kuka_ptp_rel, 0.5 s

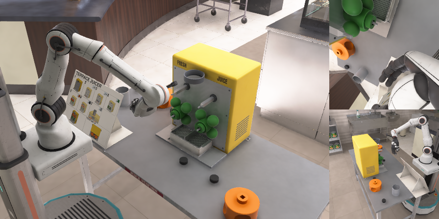R joints 58 15 111 5 109 -1, 431 -179 312, 31 95 -2, 8 -5 -100, 57, tips 21 27 176, 34 106 178, 9 106 178, -14 57 93, -31 55 84. Torso joints 505. Base. Camera -469 -1208 1135, 60 57 -56, 69 -73 -1

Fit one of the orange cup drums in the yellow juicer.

PTP_REL {A1 -16.55, A2 -1.63, A3 -4.67, A4 4.05, A5 -7.41, A6 -15.97}
GRIP(57.5)
